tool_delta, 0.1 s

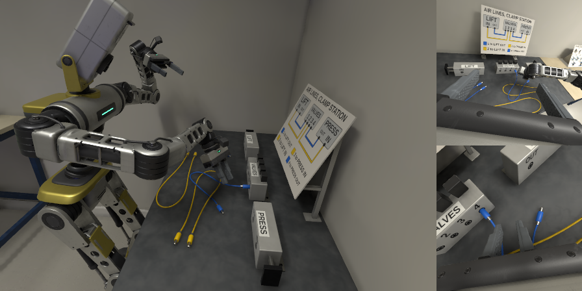R 56 496 705, 48 82 -33, -58 1 -82, 26. L -189 181 1030, 81 38 -45, -45 -8 -89, 110. Base. Camera 581, 2 45 89, 100 -5 0

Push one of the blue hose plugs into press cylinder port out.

R488516493489500514500 L500500500 B500500500
